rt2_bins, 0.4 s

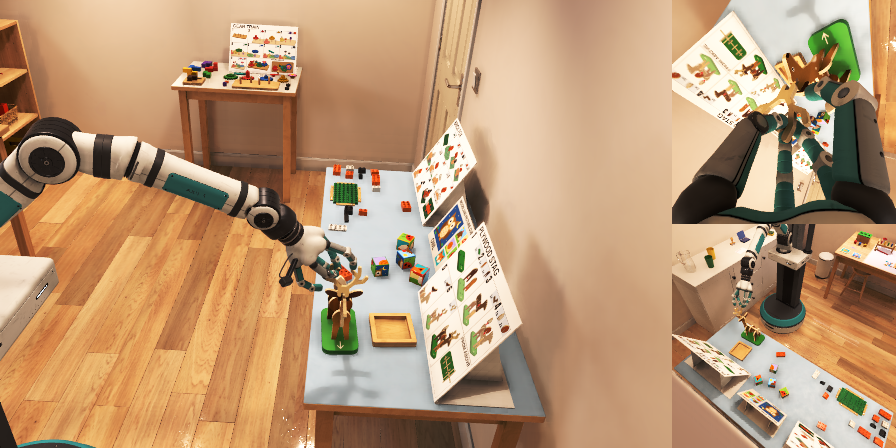R 833 204 269, 61 22 -76, -19 97 13, 7, tips 0 -6 146, 48 -16 147, 7 13 151, -7 12 151, -48 -16 147. Base. Camera 832 -856 1048, 0 85 -52, 100 3 5

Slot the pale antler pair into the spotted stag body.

0 129 127 124 147 124 145 255 128 128 128 128 128 128 128 128 128 128 128 128 128 128 128 128 128 128
